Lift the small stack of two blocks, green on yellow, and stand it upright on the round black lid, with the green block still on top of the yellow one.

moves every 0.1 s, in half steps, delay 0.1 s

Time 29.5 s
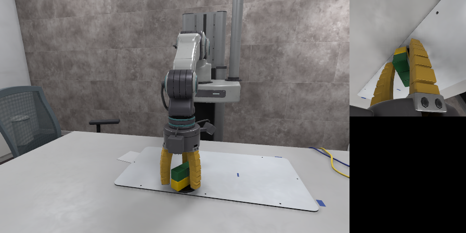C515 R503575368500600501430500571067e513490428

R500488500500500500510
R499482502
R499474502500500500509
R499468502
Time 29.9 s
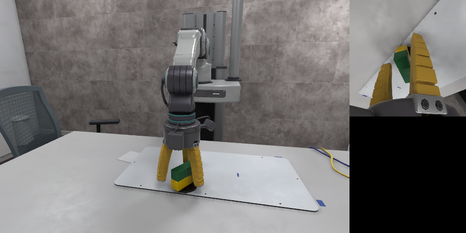C515 R503572367500600500430500571086e513486428

R500464503500500500509
R499460502
R499458502500500500507
R497456503
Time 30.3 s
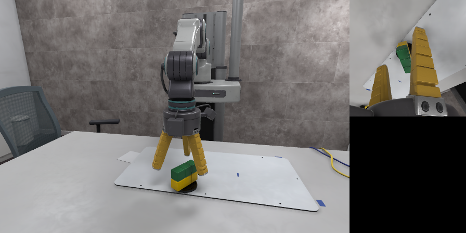C515 R503563368500600500430500571100e513478429

R499454504
R499454504
R502454504
R502456507
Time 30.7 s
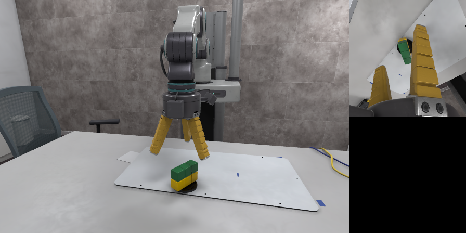C515 R503554368500600500430500571101e513470430

R502460510
R502464513
R501470514
R502476515
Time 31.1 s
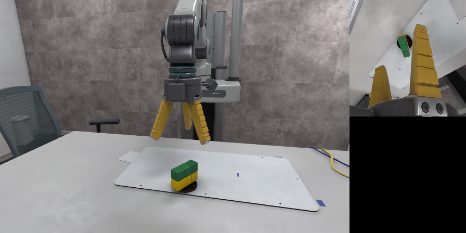C515 R503546370500600500430500571101e514464431

R502482513
R502488510
R500494506
hold
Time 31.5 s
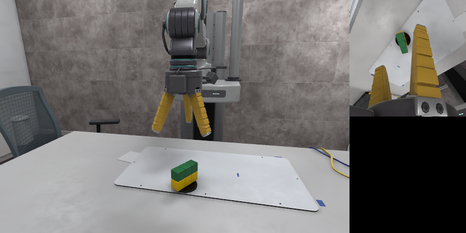C515 R504543372500600500430500571101e514458433

hold
hold
hold
hold
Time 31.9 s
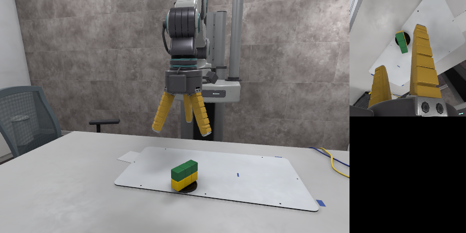C515 R504543372500600500430500571101e514458433

hold
hold
hold
hold
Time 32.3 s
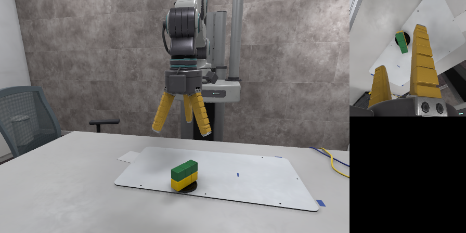C515 R504543372500600500430500571101e514458433

done
